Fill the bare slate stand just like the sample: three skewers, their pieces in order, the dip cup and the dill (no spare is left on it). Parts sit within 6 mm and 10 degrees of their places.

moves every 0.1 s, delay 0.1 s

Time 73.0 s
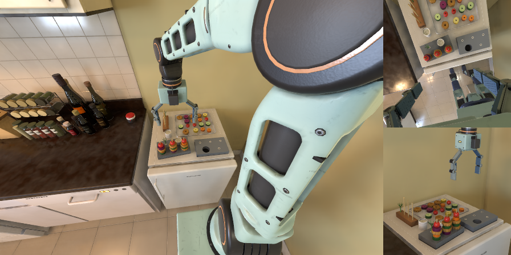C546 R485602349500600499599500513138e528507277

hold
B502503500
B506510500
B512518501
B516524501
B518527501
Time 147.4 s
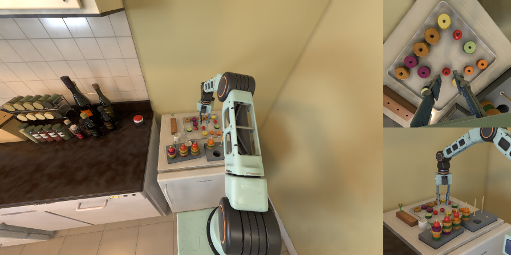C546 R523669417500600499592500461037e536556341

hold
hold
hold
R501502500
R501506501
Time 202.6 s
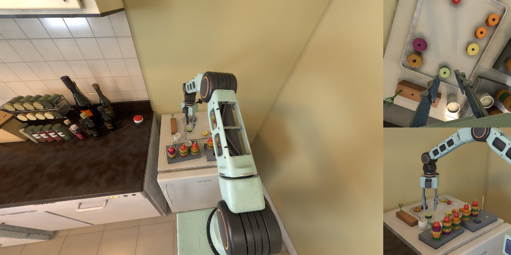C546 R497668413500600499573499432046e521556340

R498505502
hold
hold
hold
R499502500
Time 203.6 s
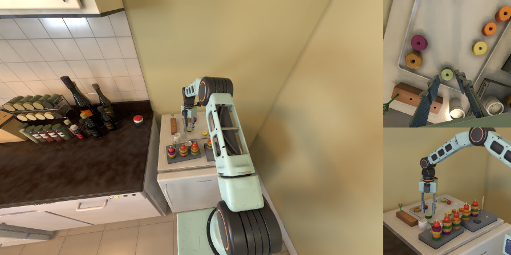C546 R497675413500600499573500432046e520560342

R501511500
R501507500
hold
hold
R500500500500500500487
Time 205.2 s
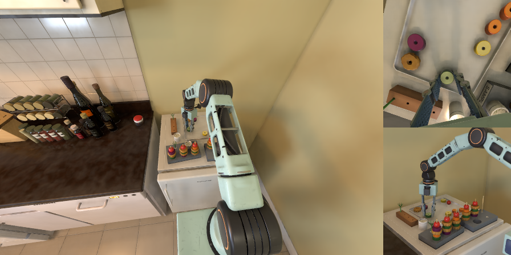C546 R497675413500600499573500432037e521559342

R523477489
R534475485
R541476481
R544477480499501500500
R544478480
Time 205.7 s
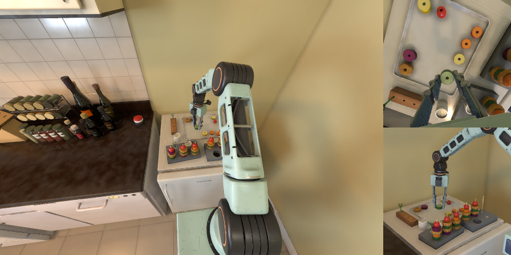C546 R518661404499600500572501431038e532543333

R545479480499501499500
R545480479
R545480479499501500500
R546480479e523482478
R545481480499501500500e522485478
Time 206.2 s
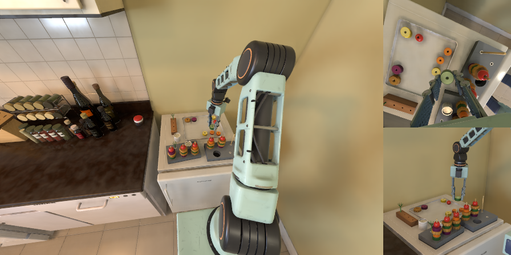C546 R543649393499600500571500430037e544530321

R545482480
R544482480
R542484481500501499500
R535487484
R528489487
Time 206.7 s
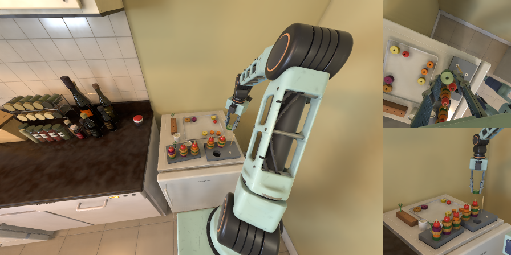C546 R565640383500600500570500429037e553523310

R519492492499500500500
R512496495
hold
hold
R500500500
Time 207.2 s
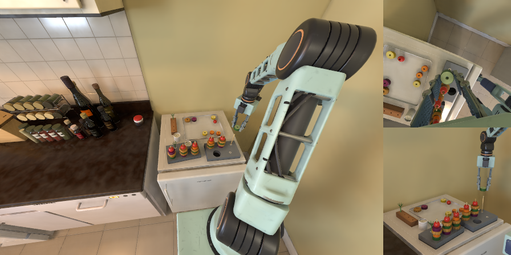C546 R569639381500600499570500429037e554522308

hold
R500500499
R498500497
R496501494
R494503491
R493505489
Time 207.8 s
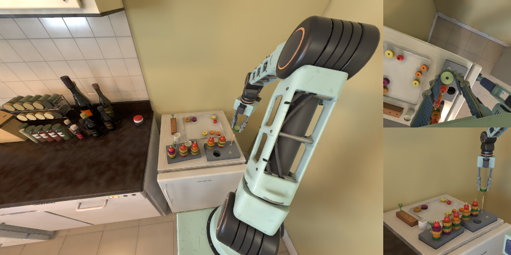C546 R567640378500600500570500429037e553521307

R495507491
R497508495
R498508497
R499509499
R500510500
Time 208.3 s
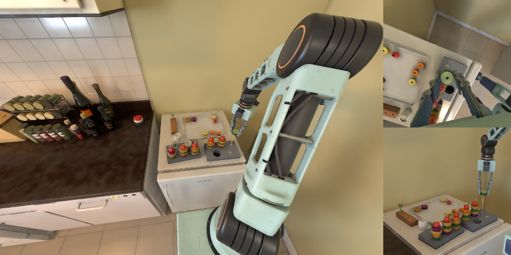C546 R566644376500600499570500429037e553521307

R500512500
R500516500
R500521500
R500525500
R500527500
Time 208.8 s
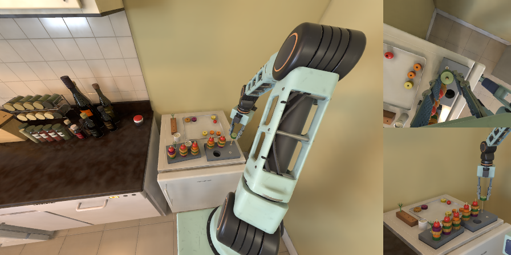C546 R566654376499600499570500429037e555525312

R501528500
R501528500
R500525500e507512512
R500522500
R501516500
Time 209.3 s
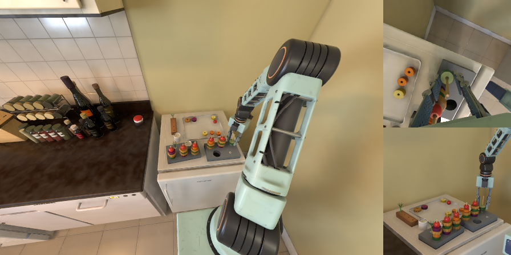C546 R566668376499600499570500429037e558532319

R500511500
R500506499
hold
R500500500
hold
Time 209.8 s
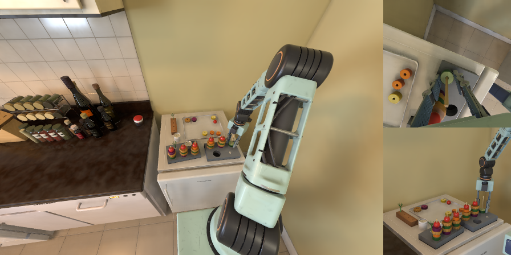C546 R566671376499600499570500429037e558533320

R500500500500500500514
R500500500500500500509
hold
hold
hold
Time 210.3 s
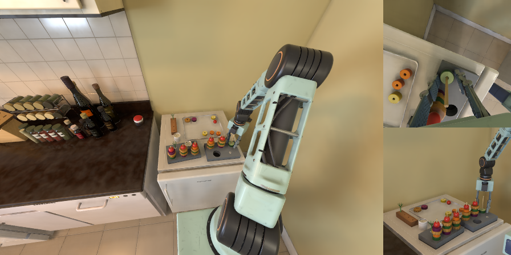C546 R566671376499600499570500429046e558533320

hold
R500493500
R500484500
R500471500
R500462500
R500456501
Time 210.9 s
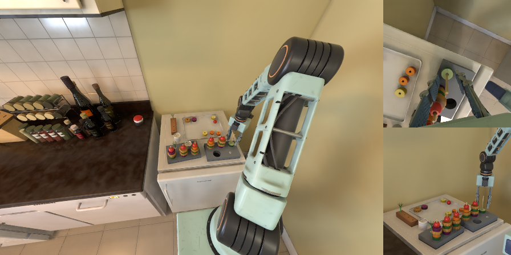C546 R566657376500600500570500429046e556527314

R498456502500501500500
R493463507
R488472513499501500500
R481484521499502500500
R475495528500503500500
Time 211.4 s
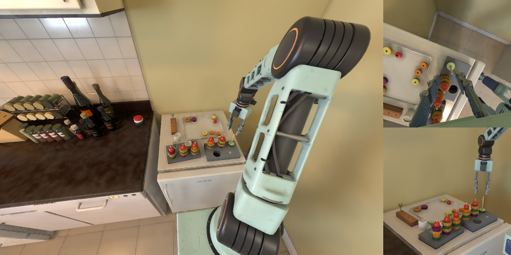C546 R561642382500600500568500427046e551522310

R470507533500504500500
R469517535500504500492
R470525534500503500500e493526531
R472530531501503500500
R476534526501504500500
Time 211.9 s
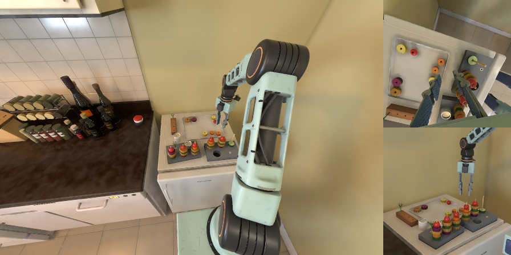C546 R545652399500600499563499423038e546535325

R481535521501503500500
R487532515501502500500
R494527509
R497519504501501501500
R499512501
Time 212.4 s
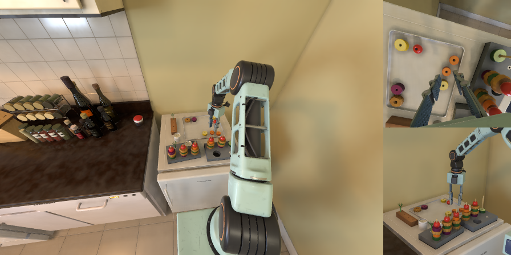C546 R538668406499600499560499420038e542546335

R500506501501500500500
R500502500
hold
hold
R500502500
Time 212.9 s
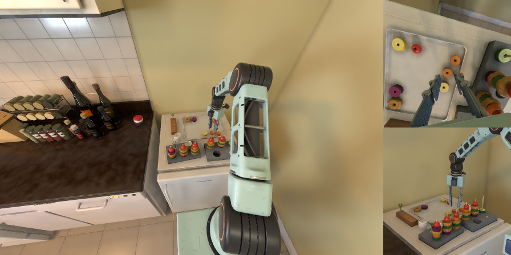C546 R538669406500600499560500420038e542547335

R500505500
R500510500
R500514500
R500515500
R500514500
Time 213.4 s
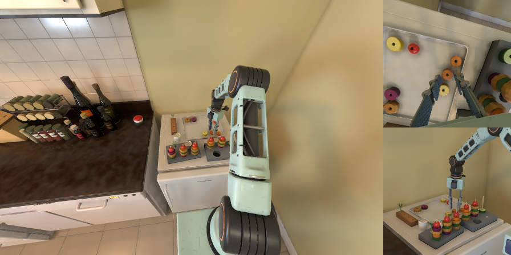C546 R538675406500600499560500420038e542550337

R500511500
R500507500
hold
hold
R500500500500500500487
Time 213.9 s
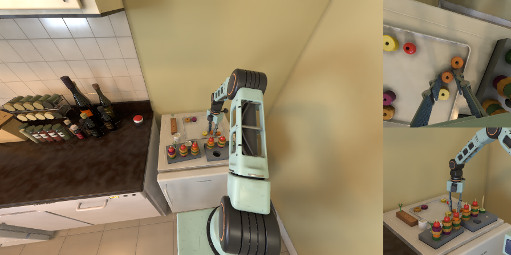C546 R538678406500600499560500420038e542552338

hold
hold
hold
hold
R500500500500500500495
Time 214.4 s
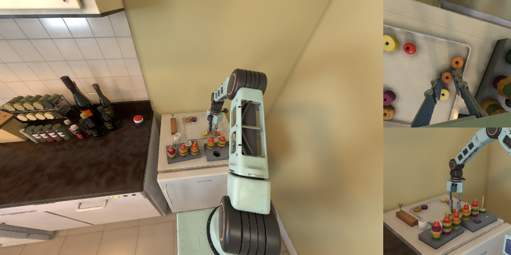C546 R538678406500600499560500420029e542552338

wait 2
R500492500
R501483499
R506472494
R513464488
R521460483
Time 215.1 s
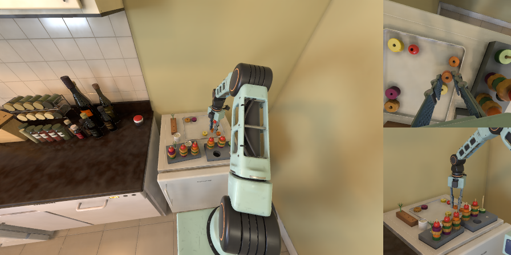C546 R542664403500600500560500420029e543544333

R525462478
R529465475
R530468473e515475472
R531470473
R530474474
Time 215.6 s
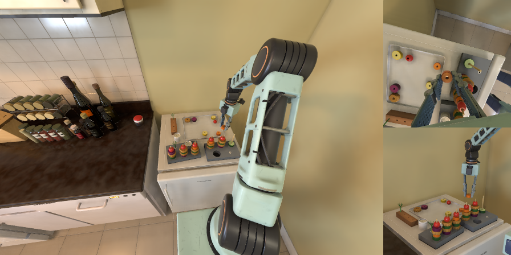C546 R557647391500600500560500420029e550528317

R525479478
R520484483
R514489489
R509494493
R504497497
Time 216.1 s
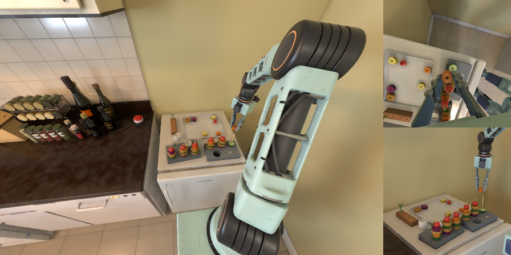C546 R567639382500600499560500420029e553522309

R501499499
hold
hold
R499501497
R498501493
R498503489
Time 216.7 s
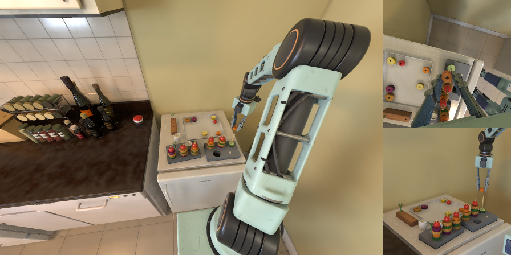C546 R566639380500600500560500420029e553522308

R498505487
R498507489
R499507494
R500508497
R500509499
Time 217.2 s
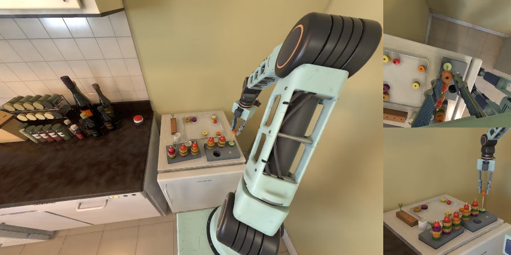C546 R566643376500600499560500420029e552521306

R500510500
R500512500
R500517500
R500523500
R500527500
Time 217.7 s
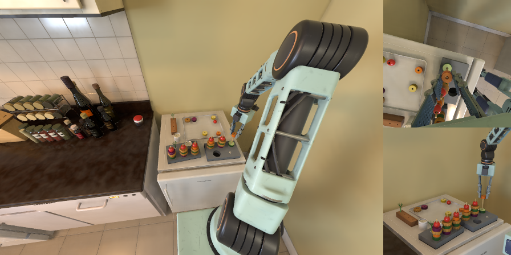C546 R566653376499600499560500420029e554524311

R501529500
R500528500
R500526500
R500520500
R500513500
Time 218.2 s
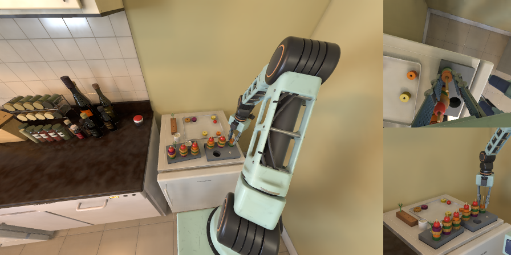C546 R566666376499600499560500420029e556530318

R500506500
R500502500
hold
hold
R500501500500500500515
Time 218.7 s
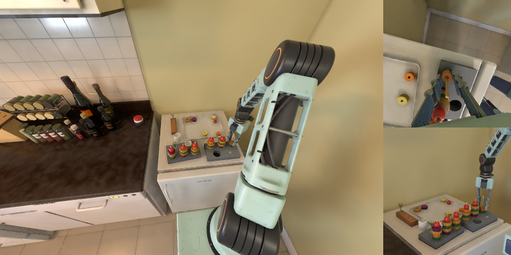C546 R566667376500600499560500420029e556531319

R500501500500500500509
hold
hold
hold
hold
R500493500
